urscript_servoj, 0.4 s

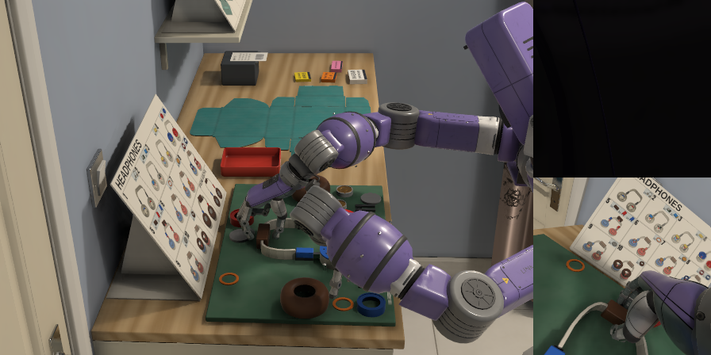R joints 124 13 -82 69 56 -77 59, 682 4 39, 5 0 -100, 100 -1 5, 38, tips 15 20 124, 24 73 125, 6 73 126, -10 40 66. L joints 116 46 -60 77 118 -106 -70, 508 208 78, 0 0 -100, 38 92 0, 71, tips 15 12 123, 15 -105 124, 6 -44 75, -10 -41 66. Torso joints 357. Base. Camera 537 1467 988, 8 -87 -48, -100 -8 -3
servoj([2.1687, 0.2207, -1.4321, 1.2106, 0.9782, -1.3493, 1.0275]) # right
rq_move(155) # right
set_thumb([0.015, 0.020, 0.124]) # right
set_index([0.024, 0.073, 0.125]) # right
set_middle([0.006, 0.073, 0.126]) # right
set_ring([-0.010, 0.040, 0.066]) # right
servoj([2.0275, 0.7951, -1.0432, 1.3436, 2.0629, -1.8537, -1.2272]) # left
rq_move(66) # left
set_thumb([0.015, 0.012, 0.123]) # left
set_index([0.015, -0.105, 0.124]) # left
set_middle([0.006, -0.044, 0.075]) # left
set_ring([-0.010, -0.041, 0.066]) # left
set_torso([0.357])
set_base([0.000, 0.000, 0.0000])

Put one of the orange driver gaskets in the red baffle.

servoj([2.1987, 0.2302, -1.4034, 1.2076, 1.0078, -1.3723, 0.9827]) # right
rq_move(156) # right
set_index([0.024, 0.072, 0.125]) # right
set_ring([-0.010, 0.041, 0.066]) # right
servoj([2.0171, 0.8023, -1.0410, 1.3532, 2.0572, -1.8429, -1.2364]) # left
rq_move(137) # left
set_thumb([0.015, -0.007, 0.119]) # left
set_index([0.015, -0.085, 0.117]) # left
set_middle([0.007, -0.044, 0.074]) # left
